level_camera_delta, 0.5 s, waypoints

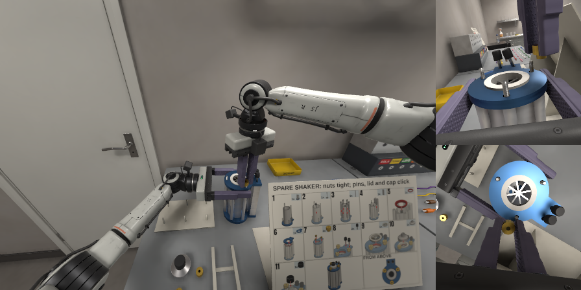R 86 321 348, 0 100 1, 90 0 44, 20. L 95 374 398, 100 1 1, 1 0 -100, 100. Base. Camera 538, 0 48 88, 100 0 0

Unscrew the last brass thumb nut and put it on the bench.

R433533402499518500490 L500500500501500500490 B500500500
